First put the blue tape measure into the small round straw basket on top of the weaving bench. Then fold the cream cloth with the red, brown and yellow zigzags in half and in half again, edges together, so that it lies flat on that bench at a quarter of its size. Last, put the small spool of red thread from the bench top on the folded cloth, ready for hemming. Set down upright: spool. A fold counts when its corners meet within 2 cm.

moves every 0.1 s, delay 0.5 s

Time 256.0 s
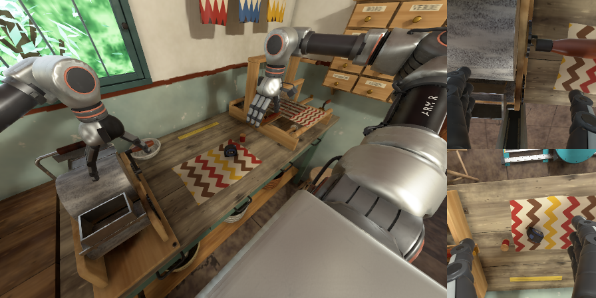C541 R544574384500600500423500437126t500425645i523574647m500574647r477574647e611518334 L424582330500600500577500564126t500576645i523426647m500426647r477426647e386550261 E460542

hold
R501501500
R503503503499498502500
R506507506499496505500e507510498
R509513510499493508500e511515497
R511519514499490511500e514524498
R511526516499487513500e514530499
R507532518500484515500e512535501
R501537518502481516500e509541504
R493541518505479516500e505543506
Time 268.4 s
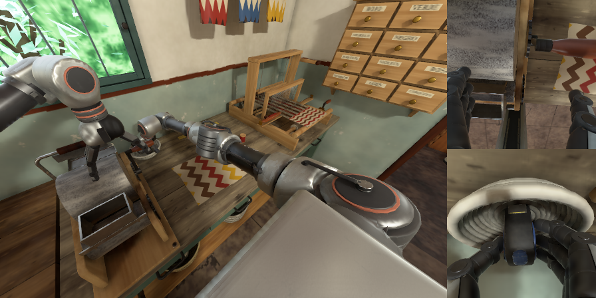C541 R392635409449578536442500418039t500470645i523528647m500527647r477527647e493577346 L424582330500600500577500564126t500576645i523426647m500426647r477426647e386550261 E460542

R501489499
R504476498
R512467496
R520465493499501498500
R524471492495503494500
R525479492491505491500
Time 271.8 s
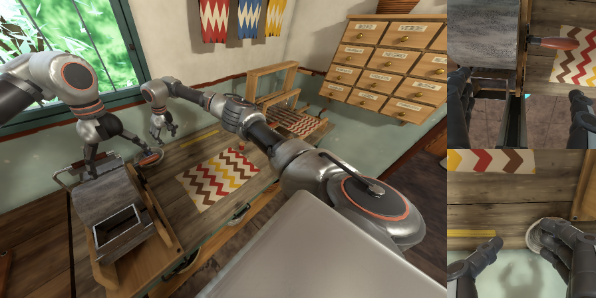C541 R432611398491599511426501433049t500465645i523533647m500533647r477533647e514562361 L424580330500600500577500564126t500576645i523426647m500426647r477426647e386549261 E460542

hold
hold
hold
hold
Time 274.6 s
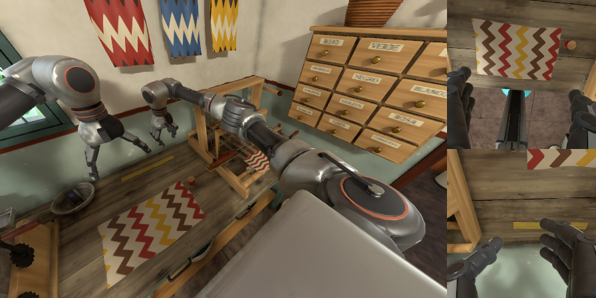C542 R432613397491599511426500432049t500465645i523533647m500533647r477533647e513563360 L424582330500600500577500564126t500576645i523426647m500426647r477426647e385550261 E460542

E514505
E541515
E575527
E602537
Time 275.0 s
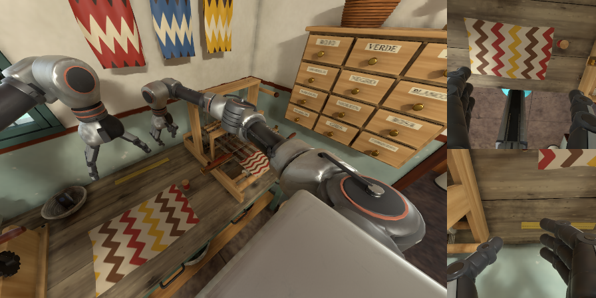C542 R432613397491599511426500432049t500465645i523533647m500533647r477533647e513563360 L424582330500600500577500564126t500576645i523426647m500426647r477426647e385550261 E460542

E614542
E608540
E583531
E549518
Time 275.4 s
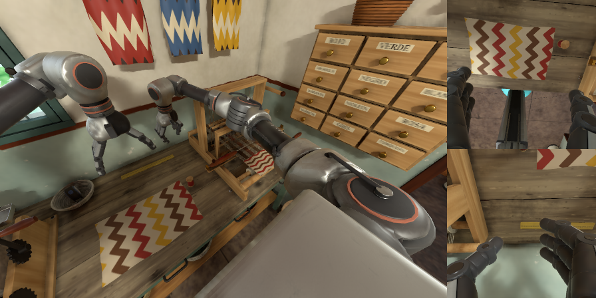C543 R442613402492599512422501437049t500465645i523533647m500533647r477533647e522562360 L430582335500600500581500559126t500576645i523426647m500426647r477426647e388549268 E464543

hold
hold
hold
hold
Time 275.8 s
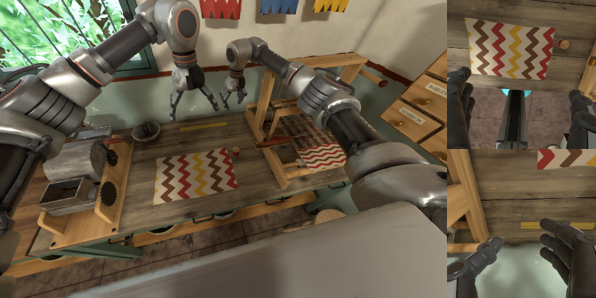C552 R525609412498599514402501478049t500465645i523533647m500533647r477533647e578559340 L484578358500600500599500517126t500576645i523426647m500426647r477426647e417546317 E490552

hold
hold
Li500499500r500499500
Li500494497r500494497
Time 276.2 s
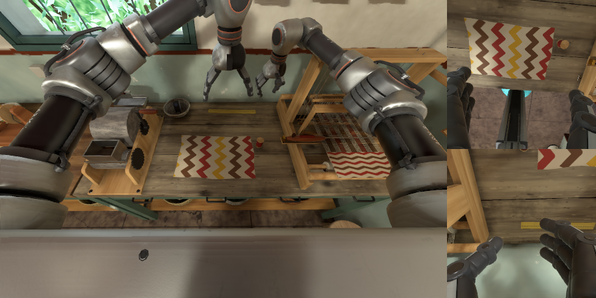C556 R555608407500599514400501495049t500465645i523533647m500533647r477533647e595558326 L506577359500600500600500500126t500576645i523426647m500426647r477426647e432545331 E500556

Li500484492r500484492
Li500480489r500480489
Li500482489r500482489
Li500487491r500487491
Li500490492r500490492
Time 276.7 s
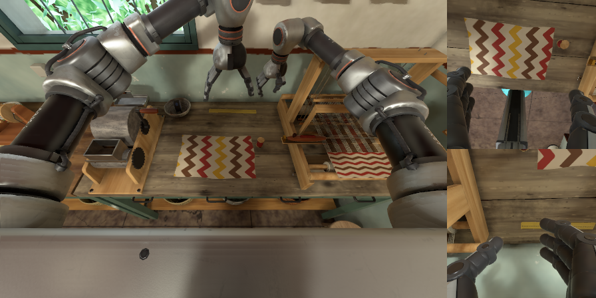C556 R555608406500599514400501495049t500465645i523533647m500533647r477533647e595558326 L506577359500600500600500500126t500576645i523425646m500426647r477425646e433545331 E500556

hold
hold
Rt500499500i500501500m500501500r500501500
Rt500492503i500511501m500508502r500511501
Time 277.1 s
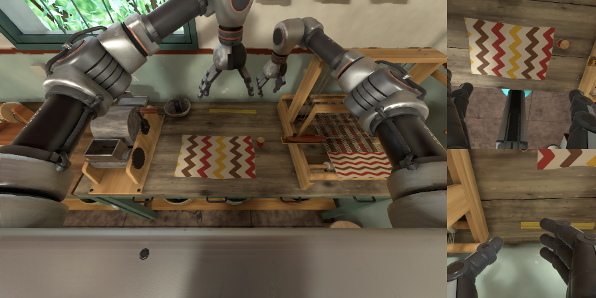C556 R555608406500599514400501495049t500465645i523533647m500533647r477533647e595558326 L506577359500600500600500500126t500576645i523406636m500426647r477406636e433545331 E500556

Rt500477504i500533502m500522503r500537500
Rt500467502i500551494m500530502r500553492
Rt500465498i500551487m500530499r500552486
Rt500476497i500540481m500523497
Rt500487496r500517490
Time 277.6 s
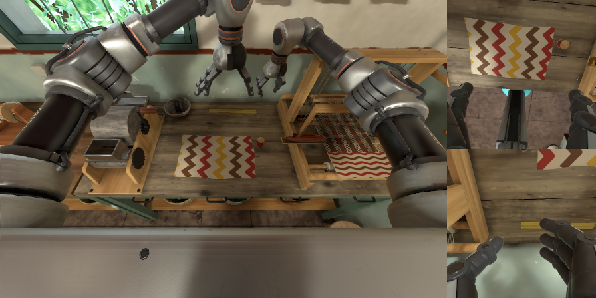C556 R555608406500599514400501495049t500465645i523533647m500533647r477533647e595558326 L506577359500600500600500500126t500576645i523398629m500426647r477398629e433545331 E500556

Rt500494497i500512491r500511492
Rt500498498
R497502499t500502499m500497499 L499504498t500496500m500504500
R487508495499500500500t500509500m500491500r500502498 L497515493t500491500m500510500e491500500
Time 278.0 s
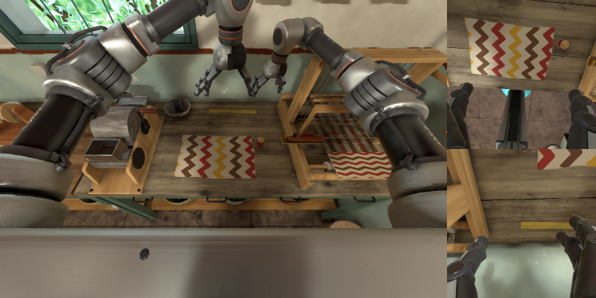C556 R555608406500599514400501495105t500438649i523579644m500561650r477581643e595558326 L506577359500600500600500500126t500576645i523397629m500426647r477397629e433545331 E500556

R475516490498501500500t500512500m500489500 L494527488t500488500m500512500e483498499
R466521486498501500500t500511500m500489500 L490536483t500489500m500511500e478505498
R461524483498501500500t500509499m500490499 L489542480t500491500m500511500
R459525483497501500500t500507499m500490499 L490544480t500493500m500511500
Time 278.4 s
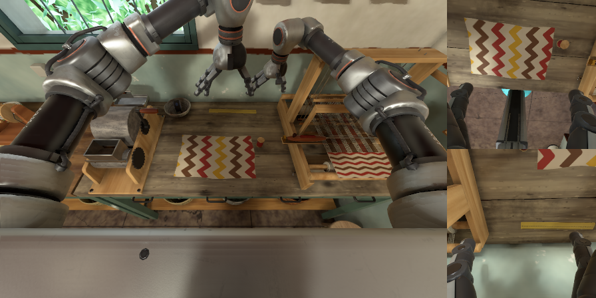C556 R555608406500599514400501495126t500425645i523602630m500573647r477601631e595558326 L506577359500600500600500500126t500576645i523397629m500426647r477397629e433545331 E500556

R460525483497501501500t500506500m500489500 L491544480t500494500m500511500
R460525483498501501500t500506500m500488500 L491545480t500494499m500511500
R460525483498501500500t500507500m500487500 L490545479t500493499m500511500
R460524483497501500500t500508500m500488500 L489545478t500493499m500511500
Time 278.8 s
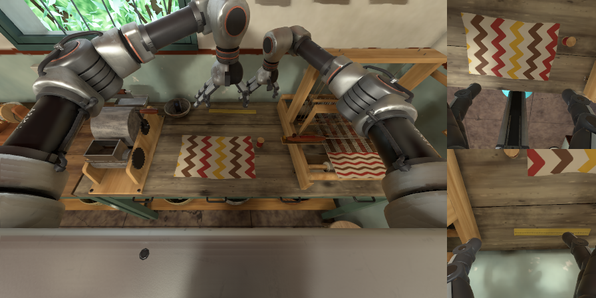C556 R545614402500599512400501496108t500436645i523603629m500562647r477602629e591561327 L504588354500600501600500500109t500565645i523397629m500438647r477397629e426546330 E500556

R459524483497501501500t500509500m500488500 L489544479t500492500m500512500
R460524484497501501500t500509500m500488500 L489544479t500491500m500512500
R461525485497501500500t500509500m500488500 L490544479t500491500m500512500
R460525485498501500500t500509500m500488500 L491544480t500491500m500512500
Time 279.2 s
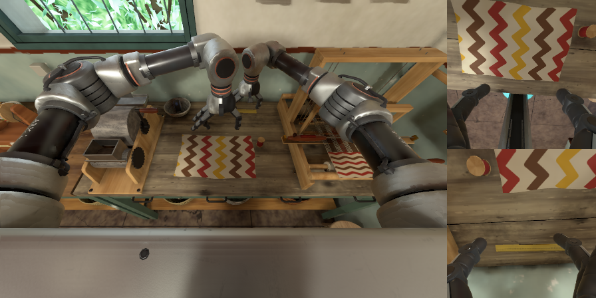C556 R527625395500600509400500497089t500443645i523603629m500549647r477602629e583567328 L500607345500600501600500500089t500557646i523397629m500451647r477397629e419556329 E500556

R463527485498501501500t500509500m500494500 L491545482t500491500m500511500
R472534487t500510500m500495500 L493547486t500490500m500506500
R482538492t500511500m500496500 L496545491t500488500m500504500
R492536496500500500500t500512500 L499538497t500488500
